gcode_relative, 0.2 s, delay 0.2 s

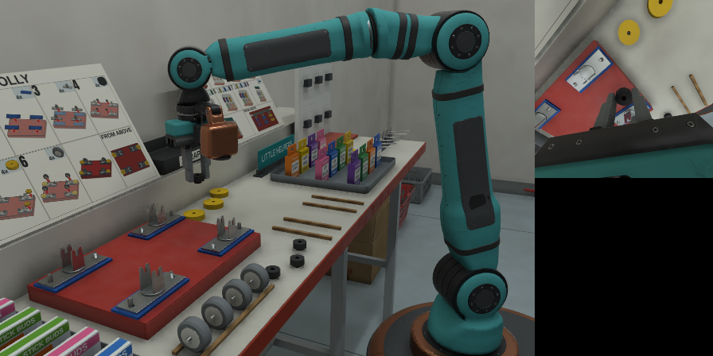R 609 350 142, 0 -1 -100, -47 -88 1, 28. Base. Camera 38 1196 447, 41 -86 -30, -90 -43 -2

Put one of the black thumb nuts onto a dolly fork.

G91 G1 X24.8 Y36.6 Z-5.1 A-0.3 B0.3 C7.0 S14.9
